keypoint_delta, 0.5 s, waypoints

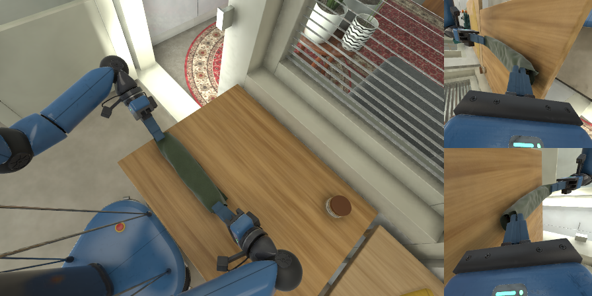R 51 625 117, -55 54 64, -36 -84 41, 2. L -137 625 334, 54 55 -64, -36 84 41, 2. Base. Camera 679, 9 90 43, 100 -9 0

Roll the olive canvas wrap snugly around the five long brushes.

R497500497499496502502503498 L497500497502496499499503503
